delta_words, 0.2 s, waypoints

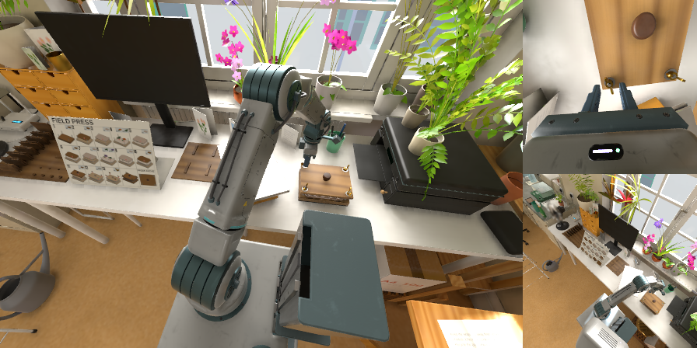R 195 664 581, 0 100 0, -18 0 -98, 34. Base. Head -80 53. Camera 773, 0 80 61, 100 0 0

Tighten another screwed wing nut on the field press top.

R down 6 tipaway 0 B500500500
